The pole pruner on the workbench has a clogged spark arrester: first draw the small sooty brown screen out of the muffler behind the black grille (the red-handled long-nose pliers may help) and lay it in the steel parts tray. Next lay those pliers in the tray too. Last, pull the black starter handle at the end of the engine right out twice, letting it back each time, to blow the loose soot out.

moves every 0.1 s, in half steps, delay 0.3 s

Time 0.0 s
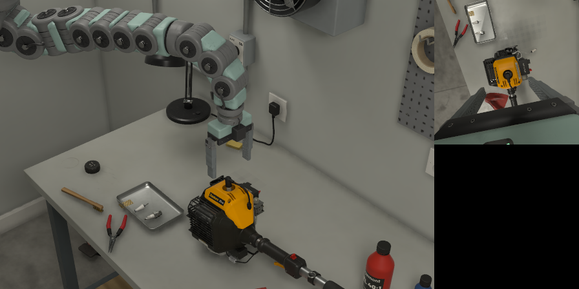C535 R500768605500600500576500565110e453683630

hold
B500496501
B501487503
B503474505
B504461507
B505450509
B506443511
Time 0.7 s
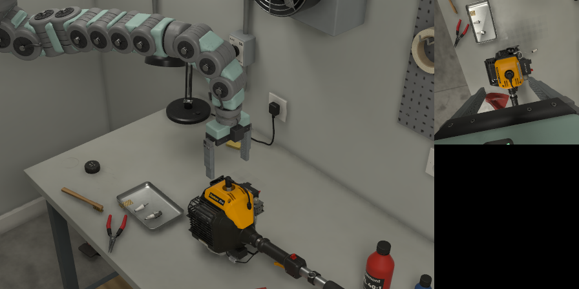C535 R498768603500600500576500565110e451683629

B507440512
B507439512
B506441511
B506446510
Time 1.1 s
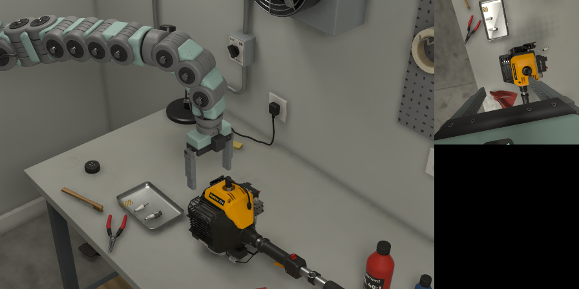C535 R485768592500600500574500567110e439683618

B505455509
B504465507
B502477504
B501490502
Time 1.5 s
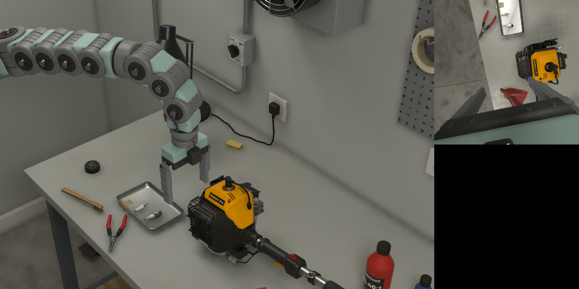C535 R471768579500600500572500570110e424683603

hold
hold
hold
hold
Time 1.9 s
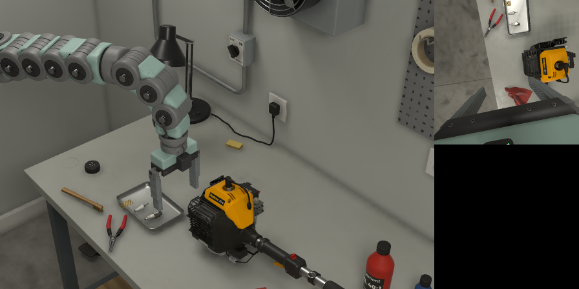C535 R467768574500600500571500571110e417683596

hold
R503498490492490502460e505522515
R507496481484480504460e509532524
R513494475471470508460
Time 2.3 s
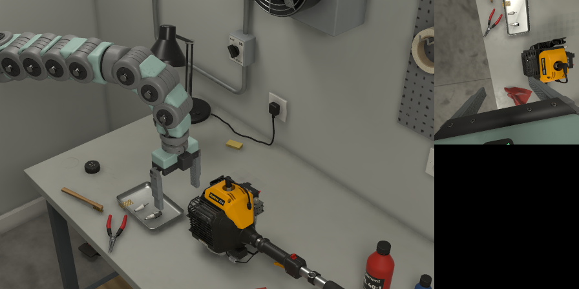C535 R467768575500600500571500571110e418683596

R519492469463460510460
R524490475452448513460
R526496483447442515460
R517504503456452511460
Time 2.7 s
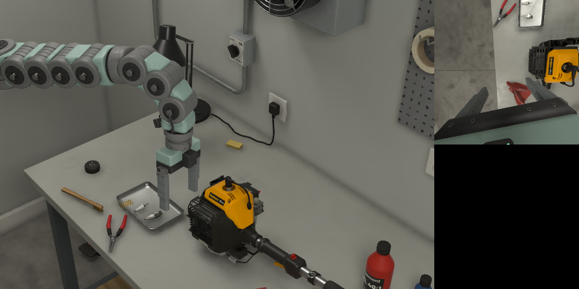C535 R468767571497599488561511579098e420689600

R506506513467464504460
R500508523474472501462
R497510524476474502500
R499508525476474502500
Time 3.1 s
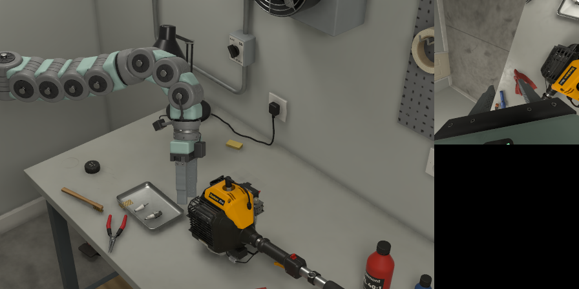C535 R474766569501589454524544586057e421704615

R480514537478470505500
R459522552483466508500
R439530561487464513500e431592568
R426544565488462523500
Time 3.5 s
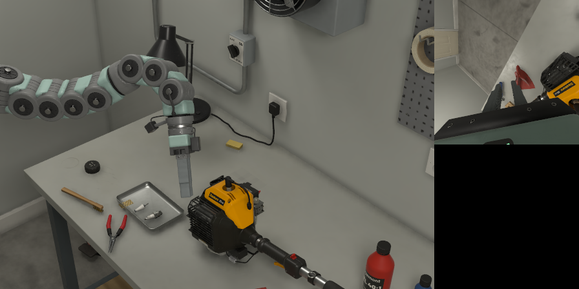C535 R473768574511580442507558581024e415723627

R416560566489460533500e423566589
R413574566488460539500e420554597
R410582572489456545500
R412584575489458545500e413530593
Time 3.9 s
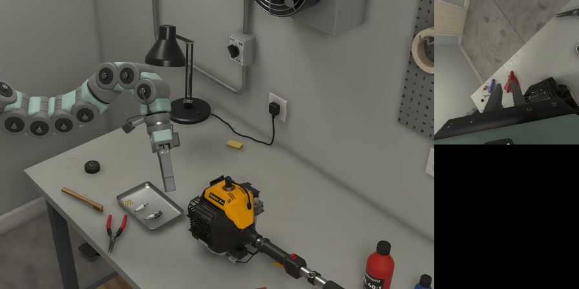C535 R462773586518577439482563575024e402742640

R425578569488460542500e419520580
R427584578487456544500e417526571
R426588576489458545500e425544558
R431586568489460545500e436546543
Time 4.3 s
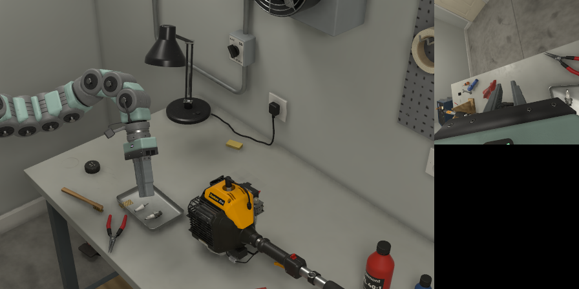C535 R443791601514577438441557557024e385753659

R430586565494462545500
R429584560496466545500
R436574552500468542500
R445560544502474536500
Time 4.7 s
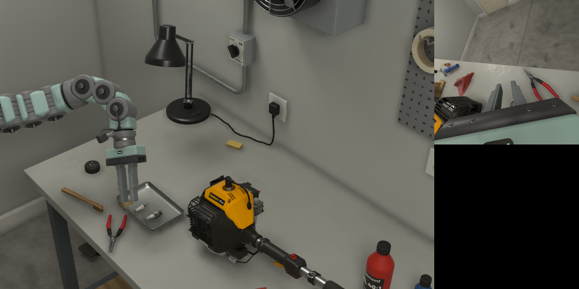C535 R427810617508576435411535529024e369760671

R454546533501480529500
R469530524502486520500
R480516514502492513500
R492506505
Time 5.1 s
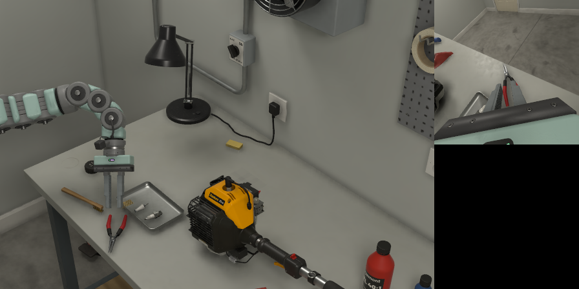C535 R416823627502576435401510510024e360766676

hold
hold
hold
R496518491
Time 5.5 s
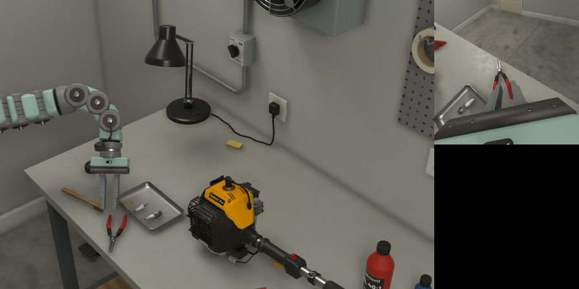C535 R411828630498576435400500502024e357767678

R493536481
R491542480
R496536488
R497532493
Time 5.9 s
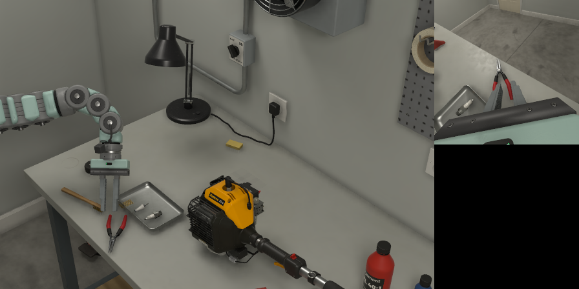C535 R410830629498576435400500503024e357768677

R497528498
R497516501
hold
hold
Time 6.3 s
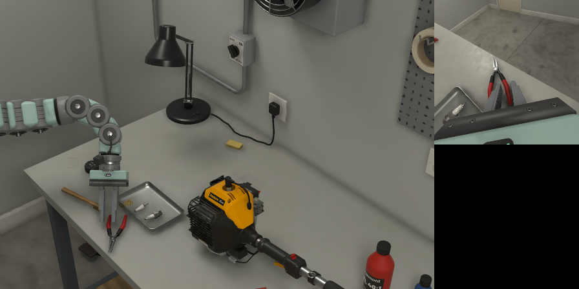C535 R410837626498576435400500503024e357772674

R500502500502500501476
hold
R500500500
hold
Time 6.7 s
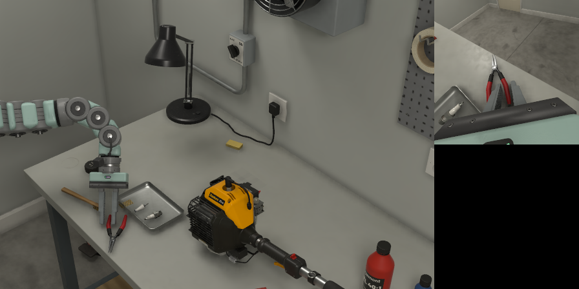C535 R409839626498577436400500503024e357773673

hold
hold
hold
hold
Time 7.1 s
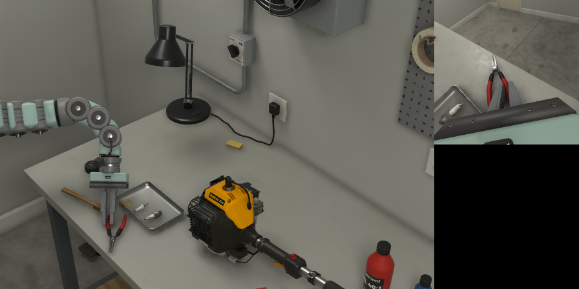C535 R409839626498577436400500503013e357773673

R498490499
R500476500
R504460500
R511452502498498499500
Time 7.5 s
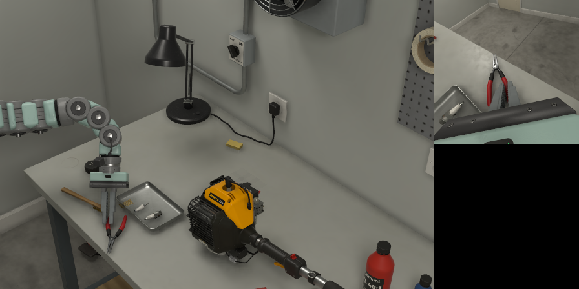C535 R409839626498577436400500503009e357773673

R523452505500488500500
R536456506500478500500
R550464509500470500500
R558470512503466499500
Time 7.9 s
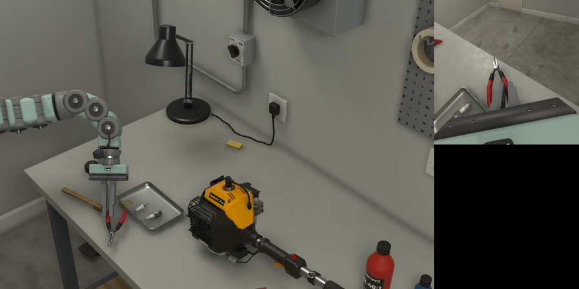C535 R411830627499577437400500501009e357769675

R563474515503462499500
R568474515503462499500
R565476516503462499500
R568474515504462498500
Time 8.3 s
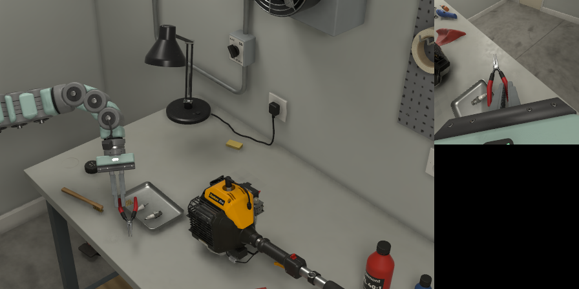C535 R421823629513579440402499479009e357765677

R564474513505462499500
R564474511505464499500
R557480499503474499500
R546486490501482498500
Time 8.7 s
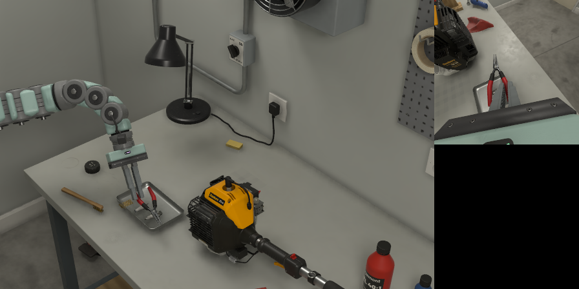C535 R435818632528580447412500453009e359762677

R535488484
R521494485
R512496491
hold
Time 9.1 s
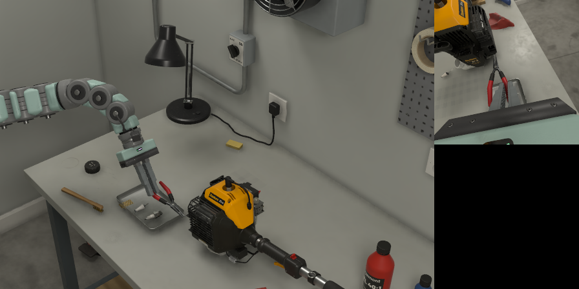C535 R446815632536581454422500438009e364758673

hold
hold
R507498492
R513498482
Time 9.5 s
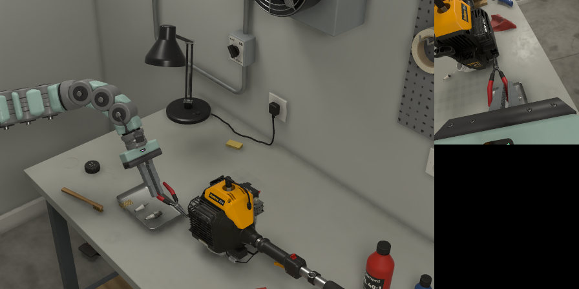C535 R448814630537581455422501438009e366758671

R517496480
R514498481498498499500
R513496482
R511498486501500498500
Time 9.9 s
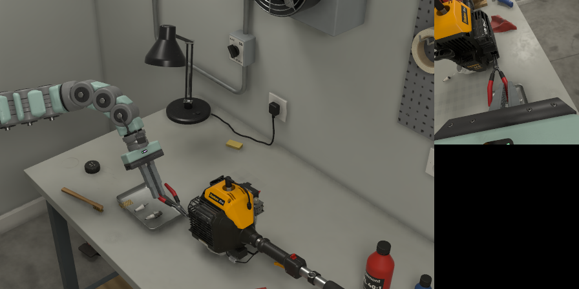C535 R450814628537581455422501438009e368758670

R510500492508502491500
R503504495515502483500e481516493
R499506497521502477500e463526496
R501504498522504471500
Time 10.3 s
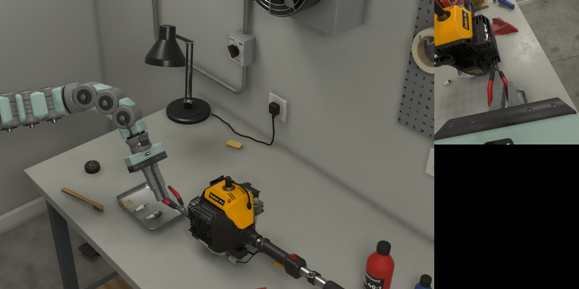C535 R453813625538581455422502438009e370758667

R503502499523504470500e455526494
R499506502523504470500
R503502499523504470500e458528488
R502506501525504471500
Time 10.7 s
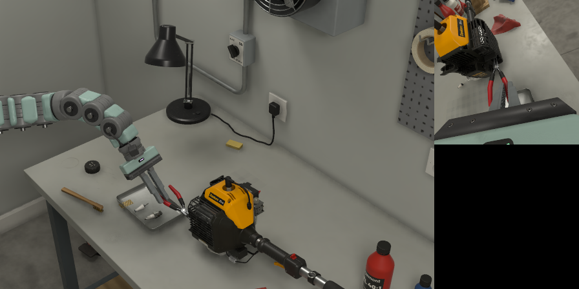C535 R453815624551579467423526442009e364761666

R503504499523504470500e458538481
R503506502525504471500
R504504500525504471500
R505502499526504469500e460546473
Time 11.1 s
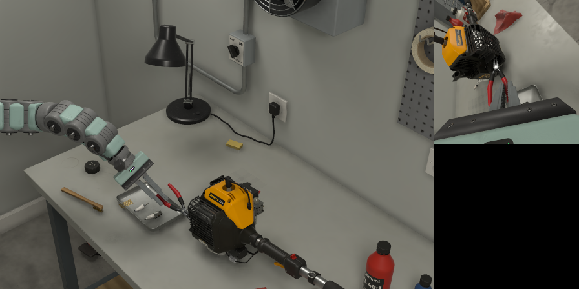C535 R454815624568571480430552451009e355766664

R502504501524504468500e454562465
R503500502524502468500
R504500505525502471500e458558461
R504502505524502472500e458560453
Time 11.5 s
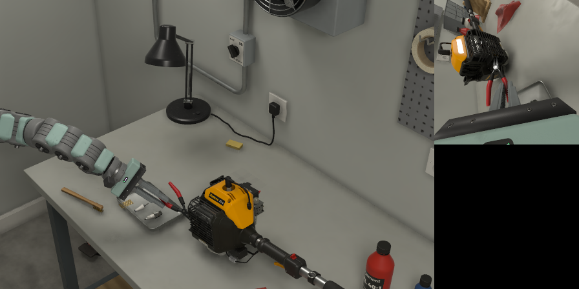C535 R454817624580560488441572463009e347775659

R504502505521502473500
R504502505520502475500
R502502504520502479500
R502500504518500483500
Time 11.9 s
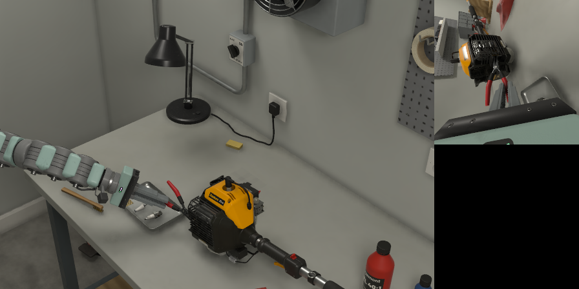C535 R455817625591540496460589480009e337787651

R502498504515500483500
R502502504512500484500
R501502505513500487500
R500502504512500488500
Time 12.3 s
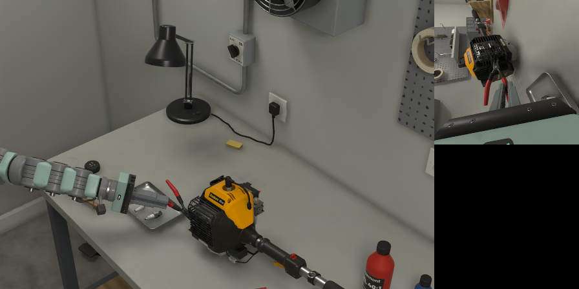C535 R456817625597526499474596492009e331796642

R498502508511500490500
R497504505509500489500
R496504507508500491500
R497504505506500494500
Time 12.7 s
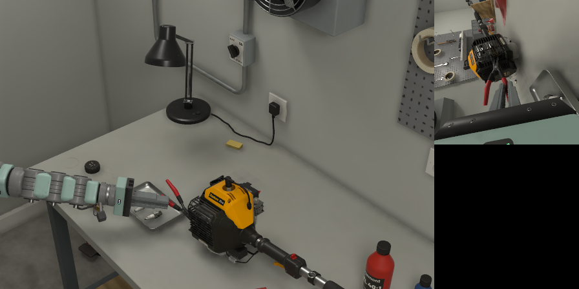C535 R456818626599516499484599501009e328801633

R500500504
R500500504501500498500
hold
hold
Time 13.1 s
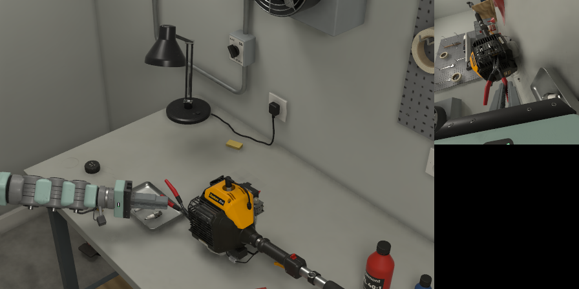C535 R456818626599511499489599506009e327802625

hold
hold
R501498498
hold
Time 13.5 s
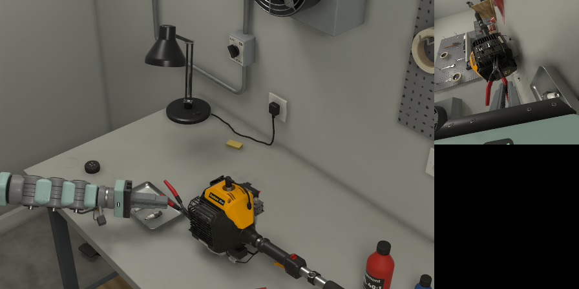C535 R456818627599510499490599507009e327802625

hold
hold
R500500500493498508500
R497500501486498515500
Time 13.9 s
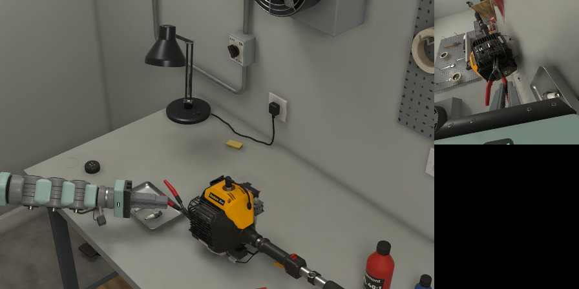C535 R456818627599510500490599507009e327802625

R498496499481498519500
R498496496479496523500
R497494493478496524500
R498494492478498524500
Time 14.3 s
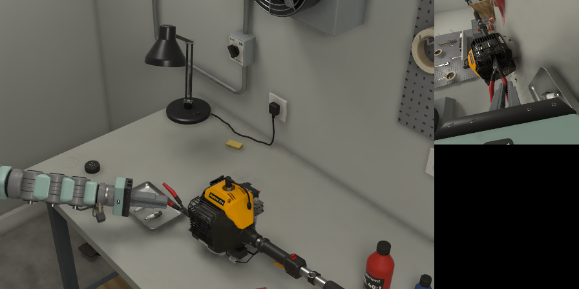C535 R455818627598518499482598500009e327801631

R500496496482498522500
R501496494488498516500
R501498494492500509500
R502500497498500503500
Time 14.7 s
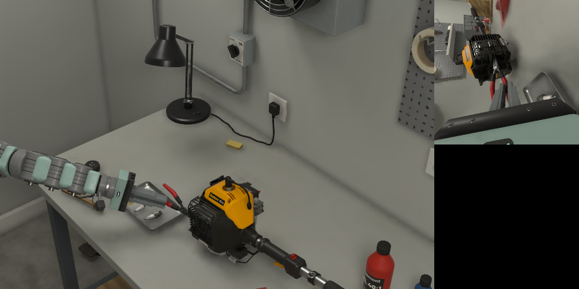C535 R454817626594534497466593485009e332793646

R503500499504500493500
R502500501510502487500
R498504503510502487500
R499500502509502489500
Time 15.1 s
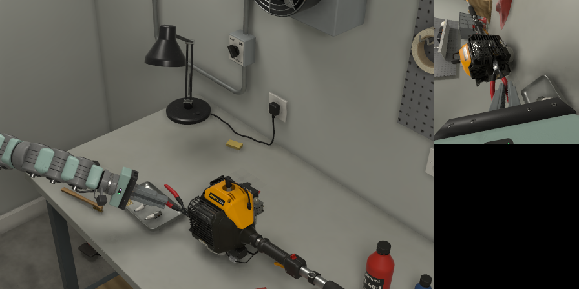C535 R455817625592539496461590481009e336789650

R498500499507500492500
R499500502506500494500
hold
hold
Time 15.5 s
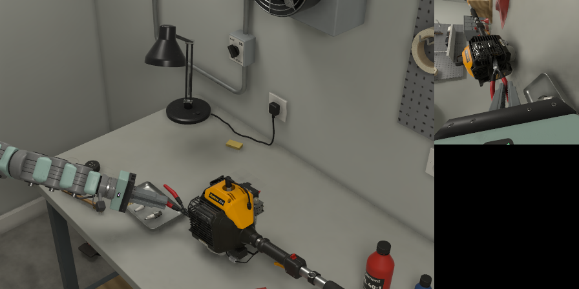C535 R455818625595532498468594488009e332793646

hold
hold
R497498505496500502500
R491500511491500506500
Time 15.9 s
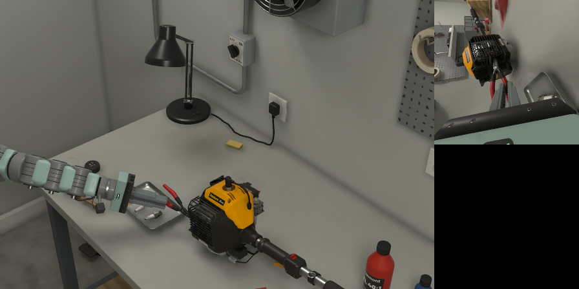C535 R455818626595530499470595489009e331795644

R485500517487498513500
R481500519483496520500
R480502521479496527500
R475502518476498528500e515448553
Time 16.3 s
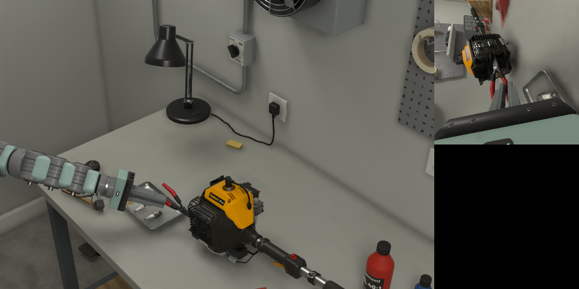C535 R453818627594534497466593485009e331793647

R471500506476498528500e508454540
R464504497475496529500
R463502487476498528500
R464506483474498527500
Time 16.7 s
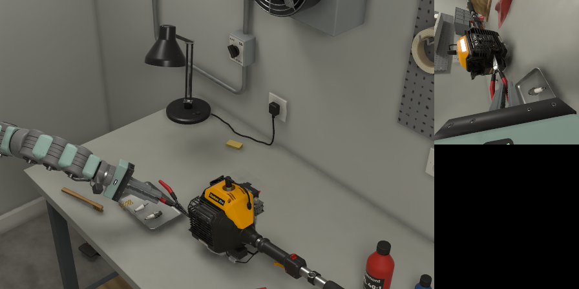C535 R449817630588548494453584473009e334783658

R462514477473496526500
R461520472473494526500
R460524466473494526500e501506494
R462526463471494525500e501510494
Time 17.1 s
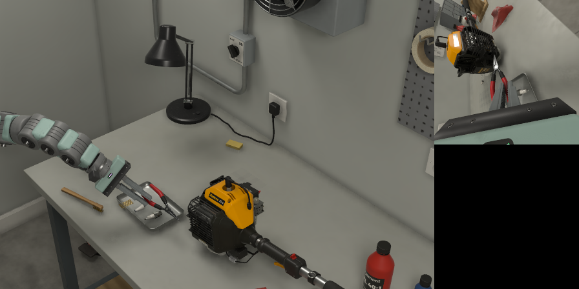C535 R440819628575564485437564456009e335776663

R462528463471494525500
R460528462471494525500
R463524464471494525500
R464526467474496524500
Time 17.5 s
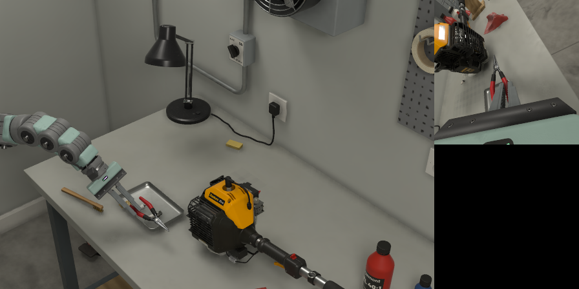C535 R433823622565572475430544444009e335778662

R473530474479496520500
R483534482483498516500
R491536492489498510500e503512499
R497532498493500508500
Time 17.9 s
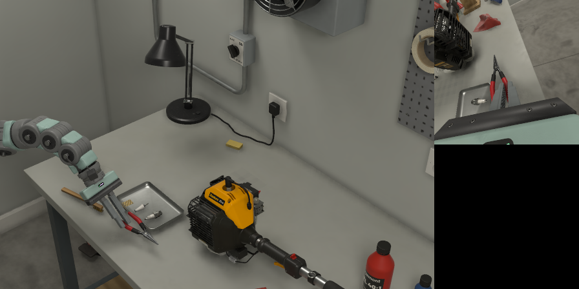C535 R424830613552576461427516434009e334782658

R499520502489500510500
R502508501484498514500
R501502503485498517500
R497500498485500517500
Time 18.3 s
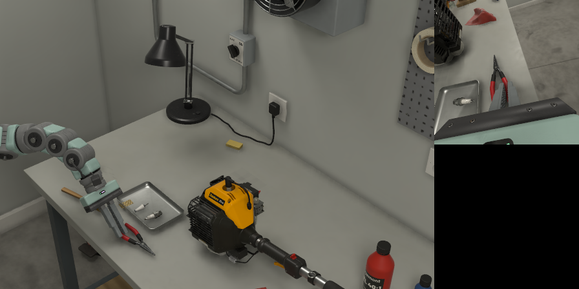C535 R423837611546577455426504433009e335785658

R496500495485500517500
R492502493485500517500
R496502495486500515500
R494500494487500513500
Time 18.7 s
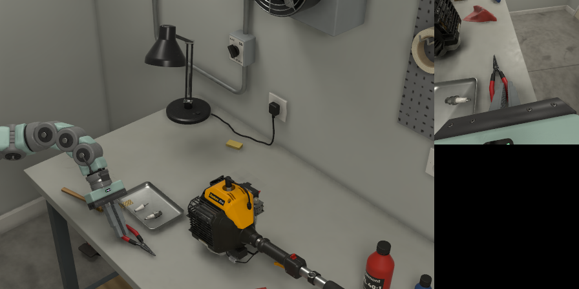C535 R423837611538576446427488432009e339786658

R497500498492500509500
R498502499
hold
hold
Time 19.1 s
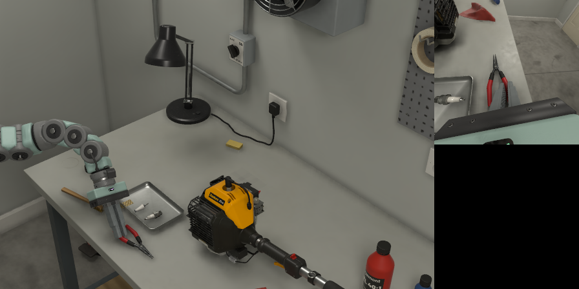C535 R422837610530573439429475434009e344787659

R498500499
hold
R498494499502500497500
R498486499506500494500
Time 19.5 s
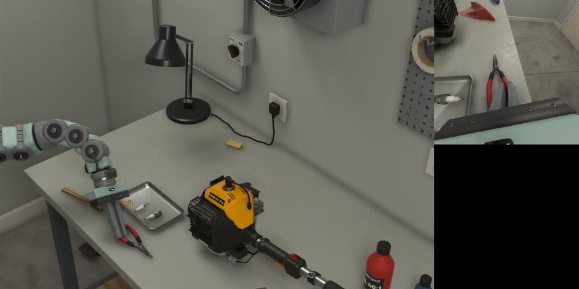C535 R421837610530573439429474434009e344787659

R501474498507500492500
R504462500507502492500
R509456508508502491500
R516454517508502491500e507476516
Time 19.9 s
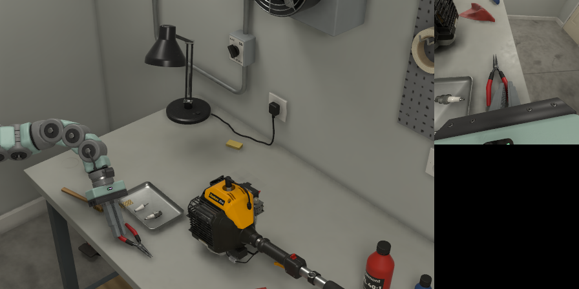C535 R421836610531574441429477433009e343786658

R527458526506502494500e524472522
R537464536505504499500
R542472542504504500500
R546474544504504500500
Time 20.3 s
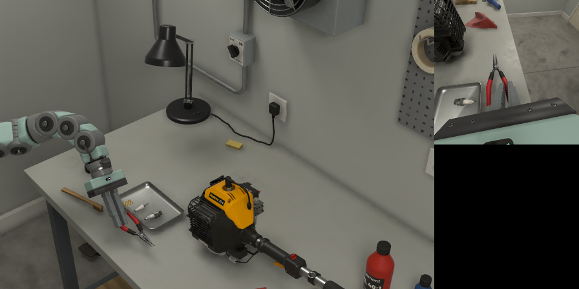C535 R423826612536576445427486433009e343782660

R546478544504504500500
R546478547504502500500
R545480546507502500500
R544480543507504500500
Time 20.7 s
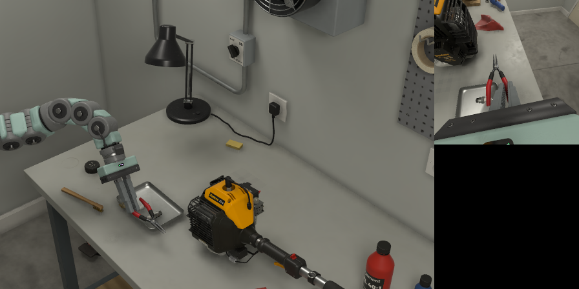C535 R432821621533578446425487435009e353777665

R544480531
R541482518503502499500
R532488501
R522494490
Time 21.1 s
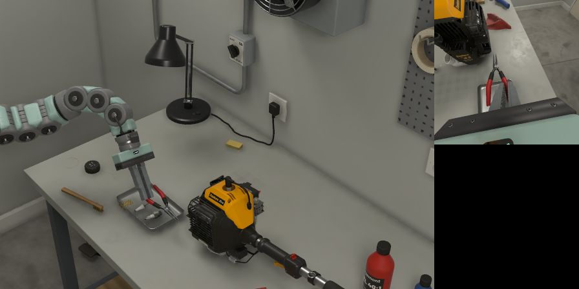C535 R442816631531580448423489437009e364770669

R511496490
hold
hold
R501500498
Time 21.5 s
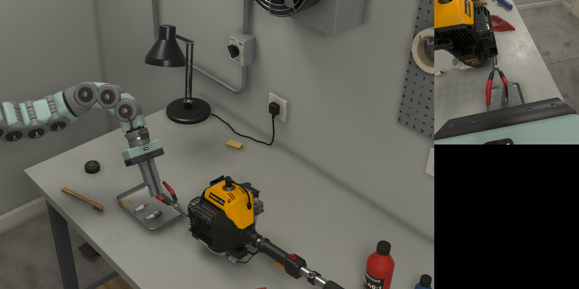C535 R448814631531580449423490437009e371767668

hold
R508498491498500499500
R514498485496500500500
R517498480494500499500
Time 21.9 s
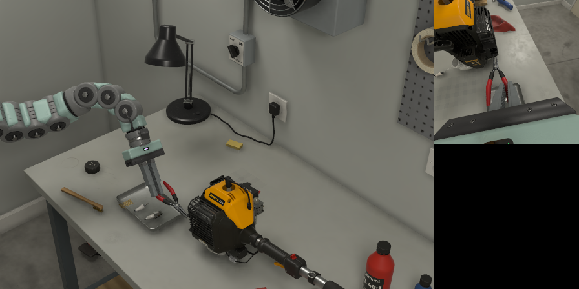C535 R448814630531580449423490437009e371767668

R516498482496498500500
R514498485
R513498487501500498500
R508500491506500490500
